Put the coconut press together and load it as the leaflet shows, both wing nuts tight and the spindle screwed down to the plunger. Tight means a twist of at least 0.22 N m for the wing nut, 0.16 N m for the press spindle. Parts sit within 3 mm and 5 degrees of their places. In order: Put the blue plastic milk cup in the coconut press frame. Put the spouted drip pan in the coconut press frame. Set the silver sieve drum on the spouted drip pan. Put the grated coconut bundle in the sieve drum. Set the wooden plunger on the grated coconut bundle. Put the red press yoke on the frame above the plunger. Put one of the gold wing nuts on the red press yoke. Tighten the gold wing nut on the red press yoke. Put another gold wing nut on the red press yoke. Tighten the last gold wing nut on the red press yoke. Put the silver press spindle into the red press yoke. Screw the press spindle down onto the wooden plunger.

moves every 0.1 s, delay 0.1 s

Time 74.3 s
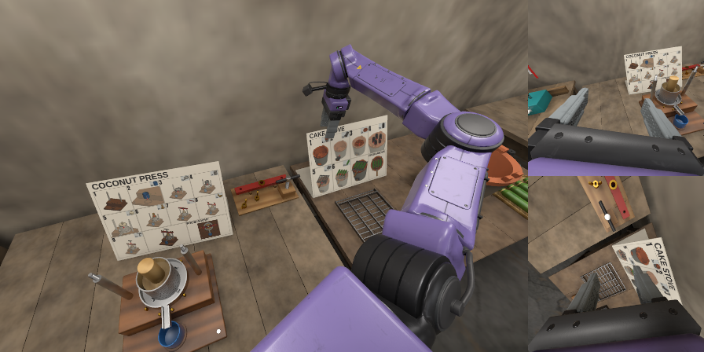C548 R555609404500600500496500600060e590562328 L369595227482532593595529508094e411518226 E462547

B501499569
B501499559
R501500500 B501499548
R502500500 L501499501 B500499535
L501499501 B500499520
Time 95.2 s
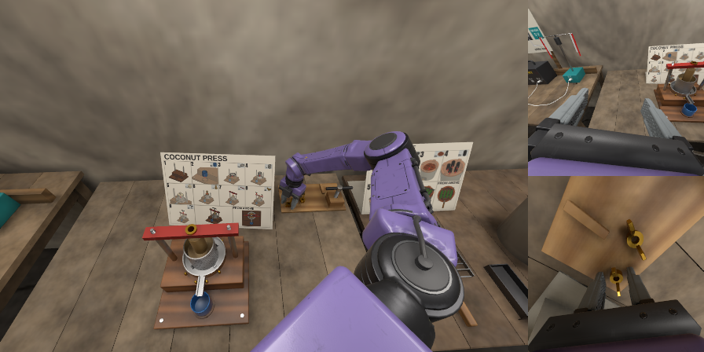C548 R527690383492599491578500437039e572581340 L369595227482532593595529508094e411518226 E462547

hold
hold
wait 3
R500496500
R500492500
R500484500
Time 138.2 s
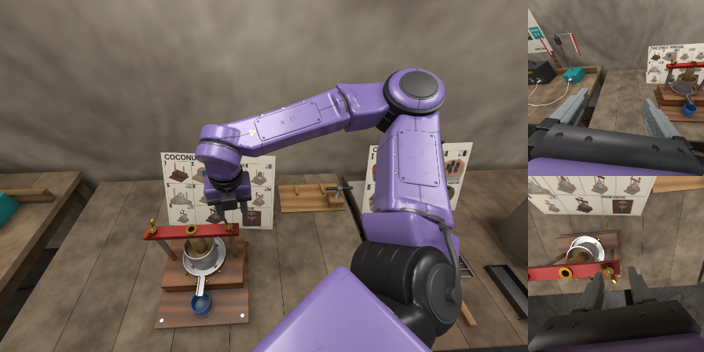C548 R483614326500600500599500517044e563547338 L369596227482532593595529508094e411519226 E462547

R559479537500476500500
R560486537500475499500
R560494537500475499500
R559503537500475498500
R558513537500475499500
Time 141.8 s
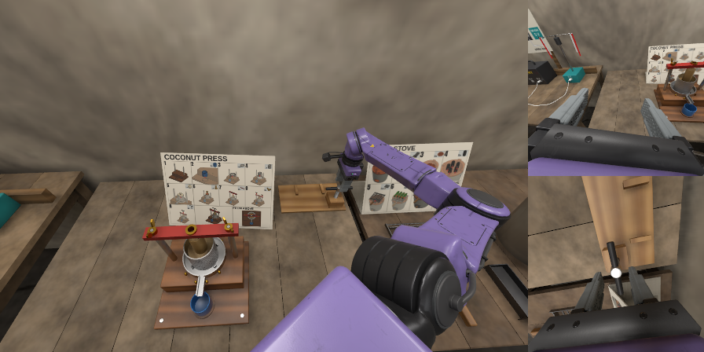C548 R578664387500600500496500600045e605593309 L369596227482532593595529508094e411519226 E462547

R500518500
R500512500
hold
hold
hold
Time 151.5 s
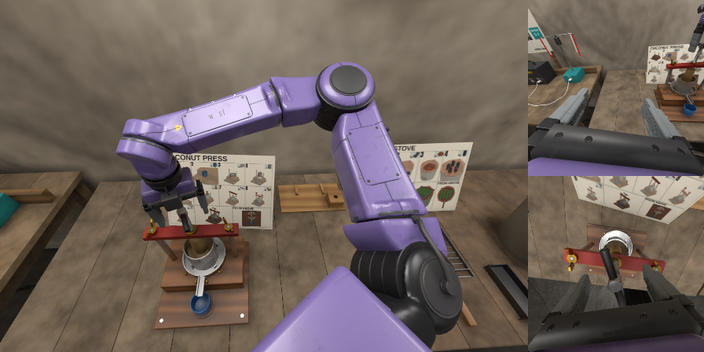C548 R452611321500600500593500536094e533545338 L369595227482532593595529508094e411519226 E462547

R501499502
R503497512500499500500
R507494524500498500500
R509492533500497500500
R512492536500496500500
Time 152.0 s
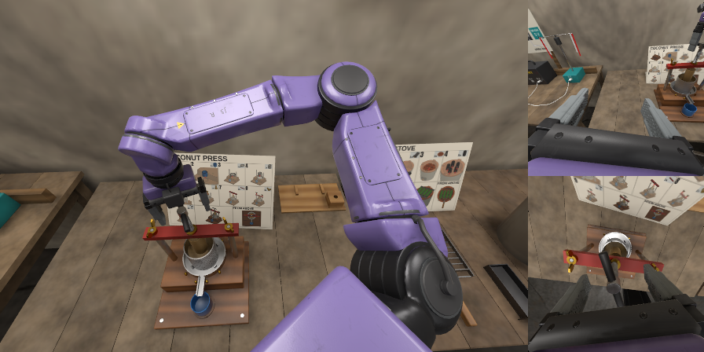C548 R452610324500600500593500537094e534545338 L369596227482532593595529508094e411519226 E462547

R519494536500495500500
R527497531500493500500
R536500516500492500500
R542500497500492500500
R540500475500492500500
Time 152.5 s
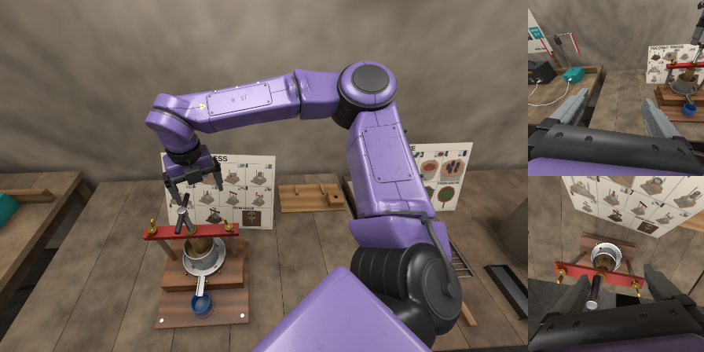C548 R461608336500600499590500544094e544545339 L369596227482532593595529508094e411519226 E462547

R533501458500492500500
R515500451500492499500
R496501453500492499500
R475500468500492499500
R460501487500491500500
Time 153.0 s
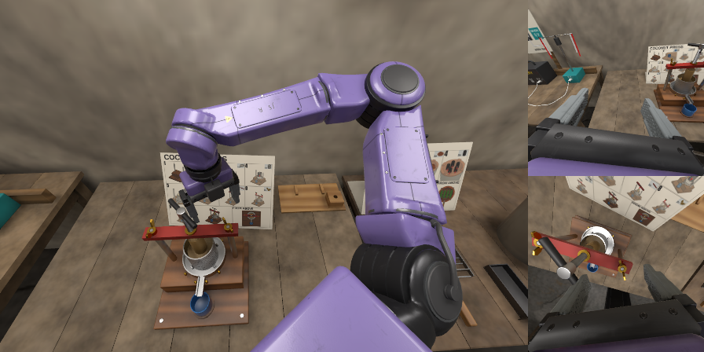C548 R470609323500600500585500553094e552544339 L369595227482532593595529508094e410519226 E462547

R452501512500492500500
R453501532499492500500
R465501547499492500500
R480502553500492501500
R502502548501492501500
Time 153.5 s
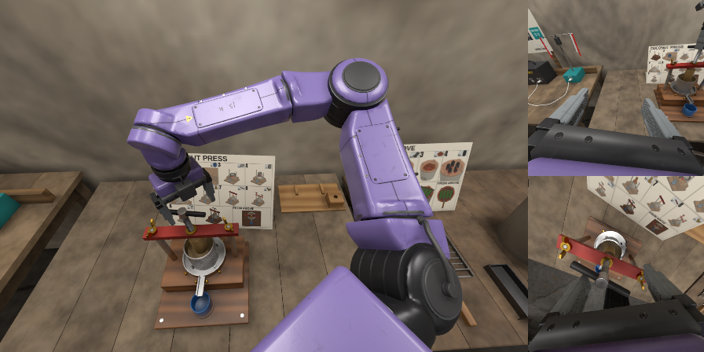C548 R455609326501600499578500563094e537543338 L369596227482532593595529509094e411519226 E462547

R522501536501492501500
R539500514500492501500
R547500493500492501500
R544500472500492500500
R533501459500492500500
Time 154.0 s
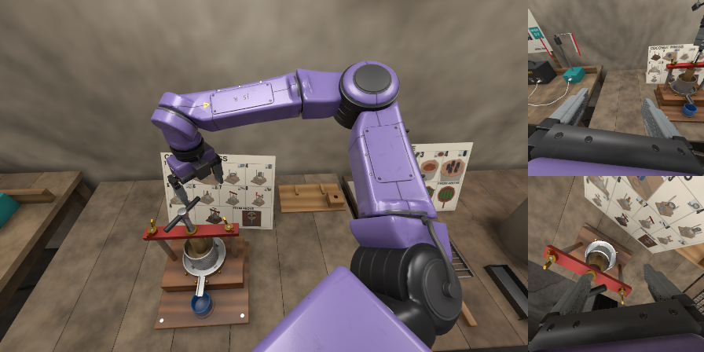C548 R462609338500600499571501571094e546545339 L369596227482532593595529508094e411519226 E462547

R513501455500492499500
R492501459500492499500
R469501474500492499500
R453501492500492499500
R446501514499491500500
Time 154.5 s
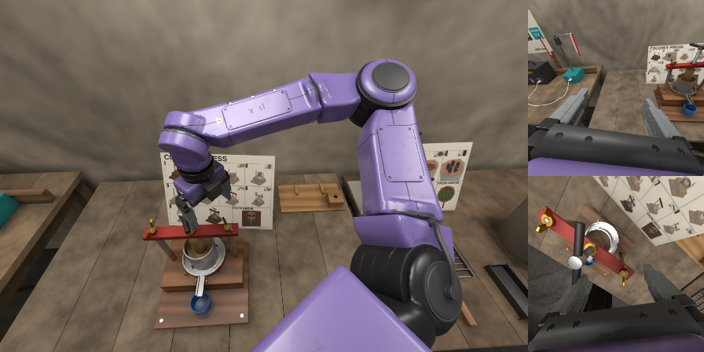C548 R466610323500600500563500578094e548544339 L369595227482532593595529508094e411519226 E462547

R448501531499492500500
R463501543500492501500
R482501548500492501500
R508501541500492501500
R529501530500492501500
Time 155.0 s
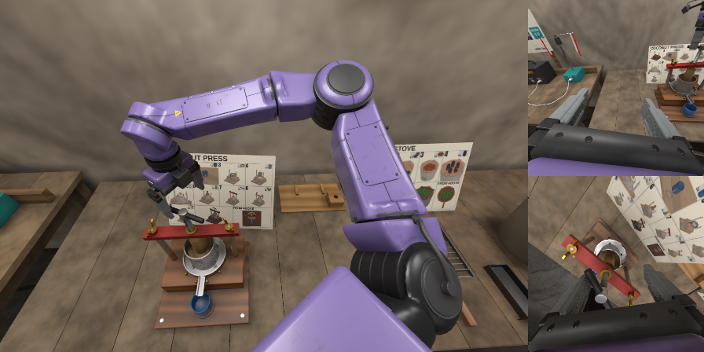C548 R450610333501600499553500585094e533544338 L369596227482532593595529509094e411519226 E462547

R545501510501492501500
R551500491501492501500
R544500473500492500500
R531500462500492500500
R507501459500492499500
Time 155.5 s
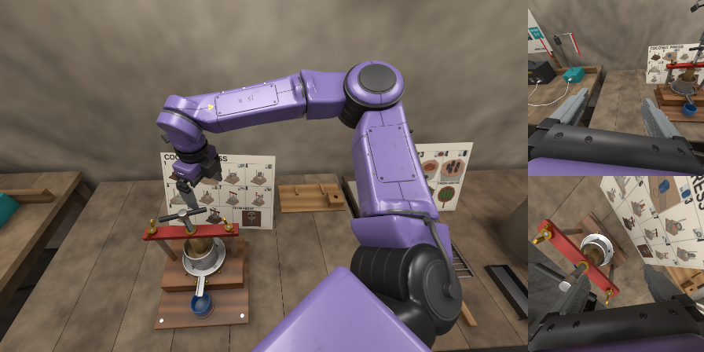C548 R463610337499600500544500590094e547545339 L369596227482532593595529508094e411519226 E462547

R484501463500492499500
R461501476500492499500
R446501492499491499500
R442501512499491500500
R447501527500492500500
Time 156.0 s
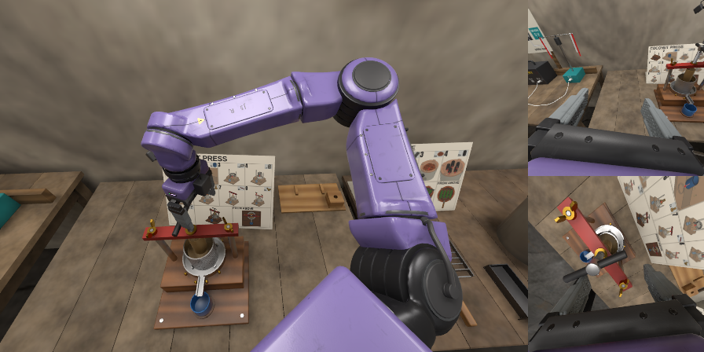C548 R458611326500600500533500594094e539543338 L369595227482532593595529509094e411519226 E462547

R466501538500492501500
R488501542500492501500
R515501537500492501500
R537501527500492501500
R550501509500492501500
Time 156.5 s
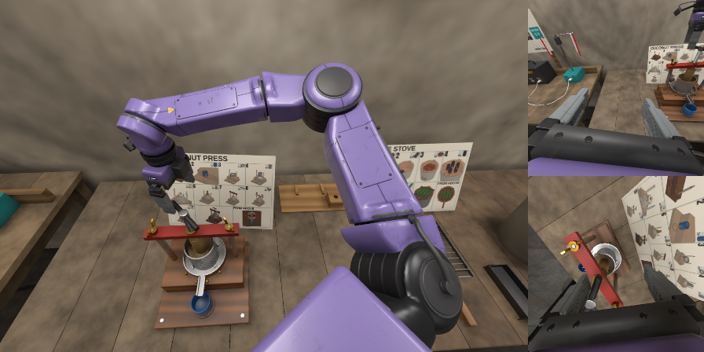C548 R446611338501600499522500597094e529545337 L369596227482532593595529509094e411519226 E462547

R553501492500492500500
R543500475500492500500
R526500464500492499500
R499500460500492499500
R475501463500492499500
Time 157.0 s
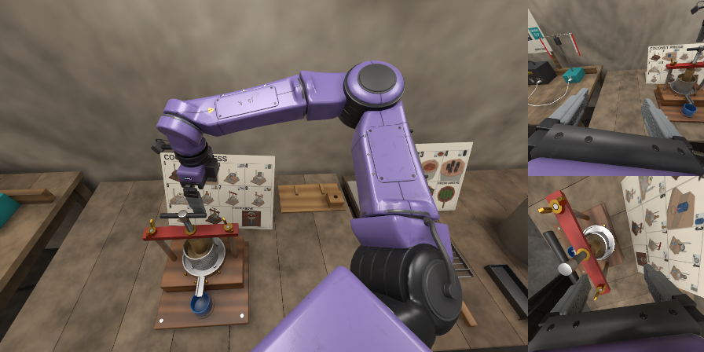C548 R463611335499600500512500599094e546544339 L369595227482532593595529508094e410519226 E462547

R453501475500492499500
R442501490500492500500
R445501508500492500500
R457501521500492501500
R474501522500494501500
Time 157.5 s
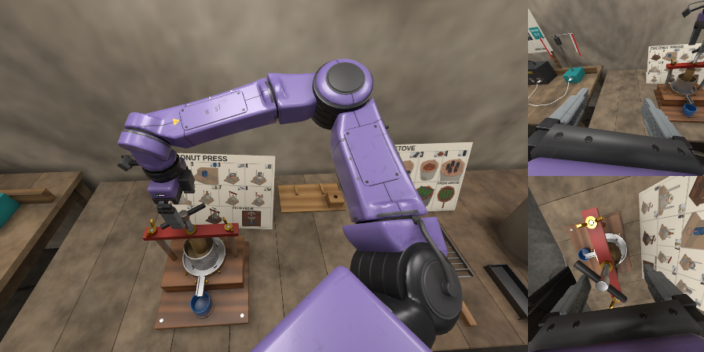C548 R448612327501600500501500600094e530543337 L369596227482532593595529509094e411519226 E462547

R488500516
R496500508
hold
hold
hold
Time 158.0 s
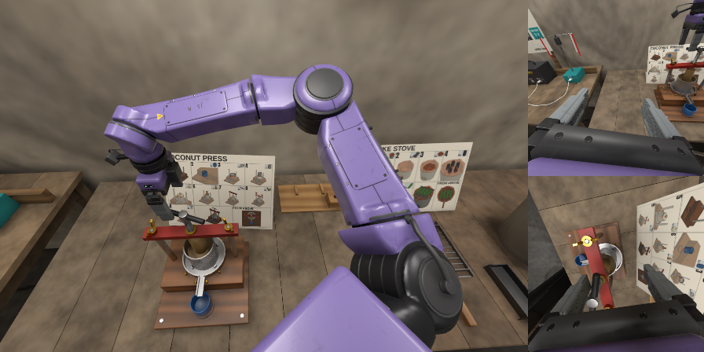C548 R441612333500600500496500600094e524545336 L369595227482532593595529508094e411519226 E462547

R503500513
R509500524
R523501529
R538501525
R549501512
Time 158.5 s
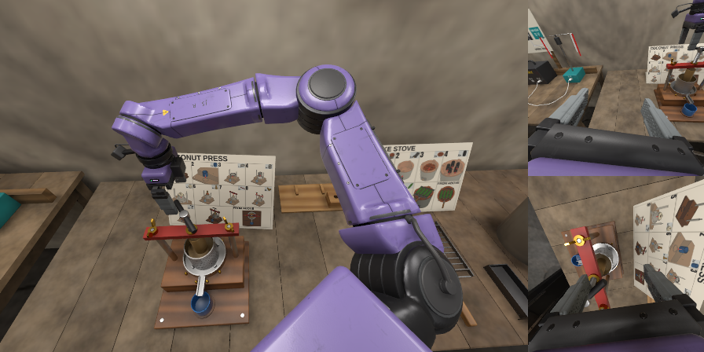C548 R444612338500600500496500600094e527545337 L369596227482532593595529508094e411519226 E462547

R553501497
R544501480
R529500468
R506500462
R486501463
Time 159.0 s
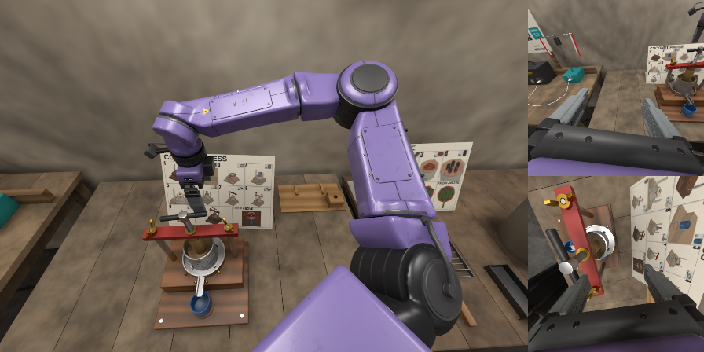C548 R460612337499600501496499600094e543544339 L369595227482532593595529508094e410519226 E462547

R467501473
R455501485
R452501497
R456501504
R468501510
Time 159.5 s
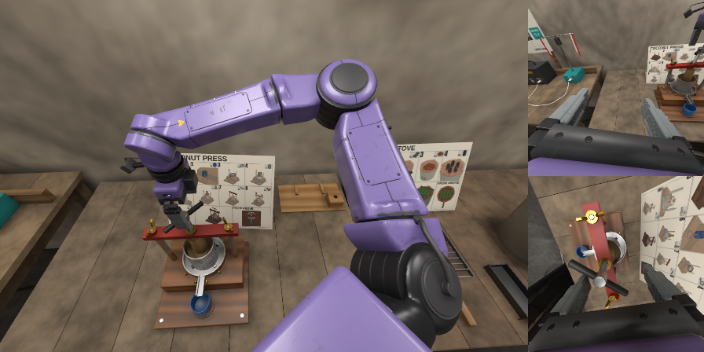C548 R450613327500600500496500600094e531544337 L369595227482532593595529509094e411519226 E462547

R480500513
R489500513
R494500512
hold
R498500507
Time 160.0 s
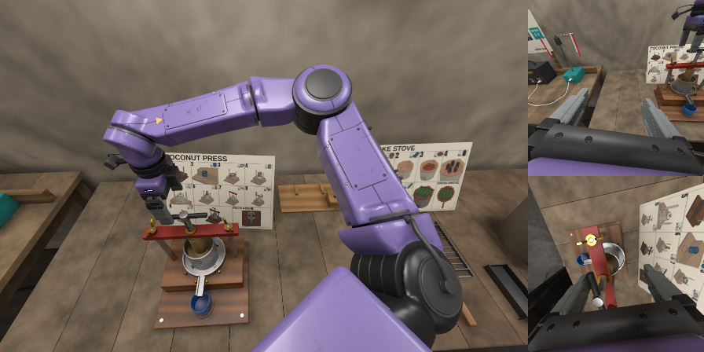C548 R441613331501600500495500600094e523545336 L369595227482532593595529509094e411519226 E462547

hold
hold
R500500503
R501498499
R503487495
R504476490
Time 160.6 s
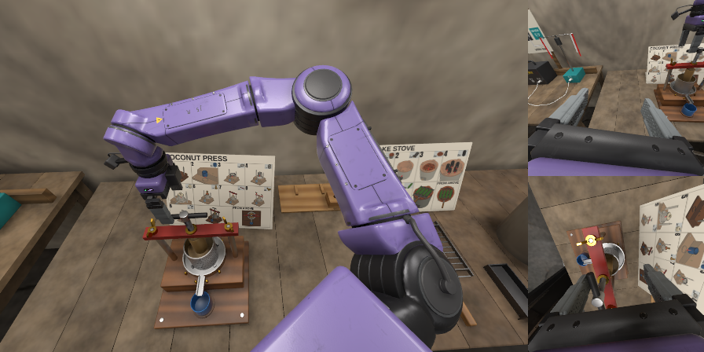C548 R441613331501600500495500600094e524545336 L369596227482532593595529509094e411519226 E462547

R503469481501504503500
R501470470502507506500
R498480458503512510500
R496492448504515513500
R494501442504518515500
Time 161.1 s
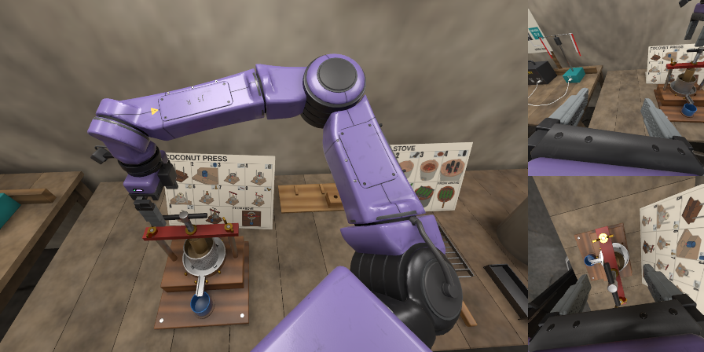C548 R442603323495600502501498600094e527540335 L369596227482532593595529508094e411519226 E462547

R493506439504518516500
R492507437503519516500
R492509437502518517500
R491510439501518517500e476498489
R491510443501516516500e473498487
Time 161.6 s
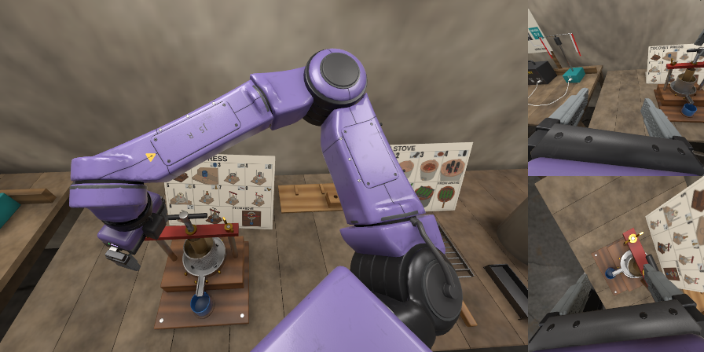C548 R439605299476596512527495596094e524538332 L369596227482532593595529508094e411519226 E462547

R492509454500513513500
R494506467500510510500
R497504481
R499501491
hold
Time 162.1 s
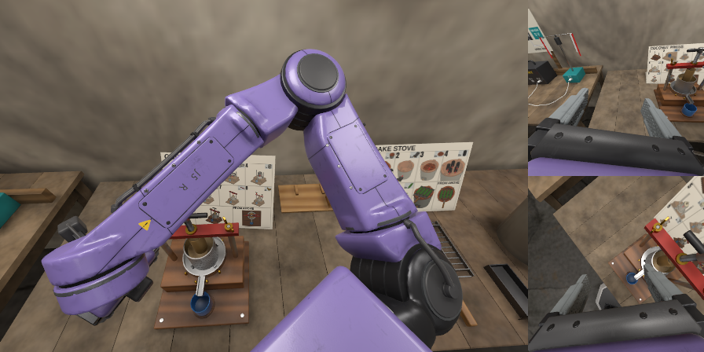C548 R436608282463591518543500590094e516537328 L369595227482532593595529509094e411518226 E462547

hold
hold
hold
hold
hold
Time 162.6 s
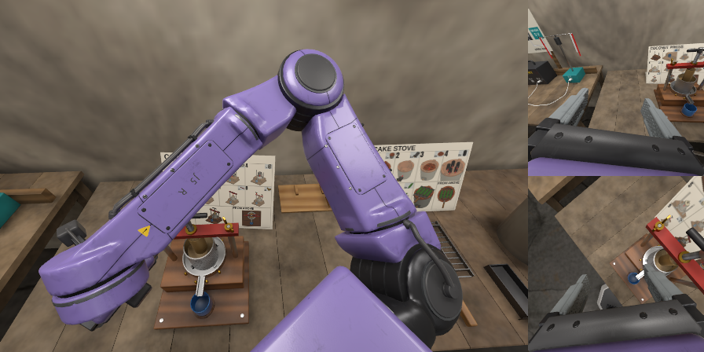C548 R436608281462591518544500590094e515537327 L369595227482532593595529508094e411518226 E462547

hold
hold
hold
hold
hold
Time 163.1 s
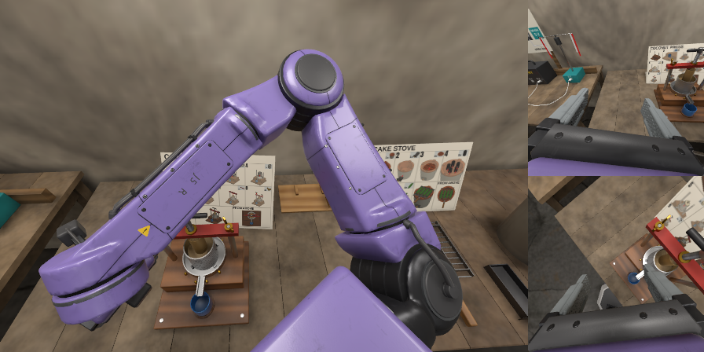C548 R436608281462591518544500590094e515537327 L369595227482532593595529508094e411518226 E462547

done
